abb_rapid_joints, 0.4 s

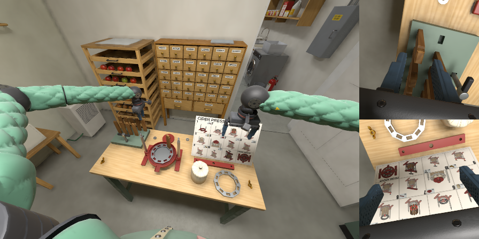R joints 87 56 -89 132 -92 90 -103, 568 -189 353, 0 0 -100, 0 100 0, 110. L joints 89 59 -108 96 87 -71 127, 787 426 191, 0 0 -100, -100 2 0, 36. Torso joints 832. Camera 147 16 798, 73 13 -67, 17 -99 0
T_ROB_R: MoveAbsJ [86.9,55.5,-88.6,132.4,-92.5,90.3,-103.1], vmax, fine, tool0;
T_ROB_R: g_MoveTo 110.0;
T_ROB_L: MoveAbsJ [88.9,58.9,-107.5,96.3,86.9,-71.2,127.1], vmax, fine, tool0;
T_ROB_L: g_MoveTo 36.0;
Set_torso [832.2];

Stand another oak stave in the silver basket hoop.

T_ROB_L: MoveAbsJ [87.6,58.5,-107.5,95.6,86.3,-70.1,127.1], vmax, fine, tool0;
